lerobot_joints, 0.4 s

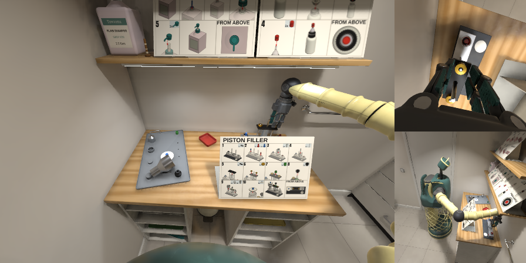R joints 107 55 73 79 100 89 116, 844 -473 177, 0 0 -100, -100 6 0, 36. Torso joints 629. Base. Camera 137 1 641, 79 2 -61, 3 -100 0
{"j1.pos": 106.7, "j2.pos": 54.7, "j3.pos": 73.4, "j4.pos": 79.0, "j5.pos": 100.1, "j6.pos": 89.1, "j7.pos": 116.4, "grip.pos": 32, "t1.pos": 628.8, "forward.pos": 0.0, "left.pos": 0.0, "turn_left.pos": 0.0}

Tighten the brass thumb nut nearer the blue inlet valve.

{"j1.pos": 106.4, "j2.pos": 51.3, "j3.pos": 74.1, "j4.pos": 81.6, "j5.pos": 100.7, "j6.pos": 88.7, "j7.pos": 122.7, "grip.pos": 28, "t1.pos": 629.4, "forward.pos": 0.0, "left.pos": 0.0, "turn_left.pos": 0.0}
